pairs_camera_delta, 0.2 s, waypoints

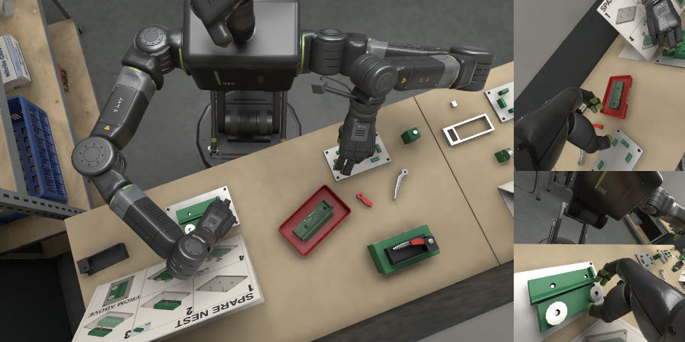R -110 131 946, 1 23 97, 47 -86 20, 42, tips 15 18 124, 24 75 125, 7 76 126, -10 40 66, -21 40 59. L 205 -44 852, 0 23 97, 9 -97 23, 52, tips 15 -13 124, 23 -80 125, 6 -81 125, -10 -41 66, -21 -39 59. Base. Camera 1009, 0 -23 -97

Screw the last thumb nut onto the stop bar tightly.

R: position x=-1 y=+1 z=+3 rotation rx=-0.4 ry=-2.8 rz=-9.1 thumb thumb_x=+0 thumb_y=-1 thumb_z=+0 middle middle_x=+0 middle_y=+1 middle_z=+0 ring ring_x=+0 ring_y=+0 ring_z=+0 little little_x=+0 little_y=+0 little_z=-1 | L: position x=+0 y=+0 z=-1 rotation rx=+0.0 ry=+0.0 rz=+0.0 grip=-1 thumb thumb_x=+0 thumb_y=+1 thumb_z=+0 index index_x=+0 index_y=+0 index_z=+0 middle middle_x=+0 middle_y=+0 middle_z=+0 ring ring_x=+0 ring_y=+0 ring_z=+0 little little_x=+0 little_y=+0 little_z=+0
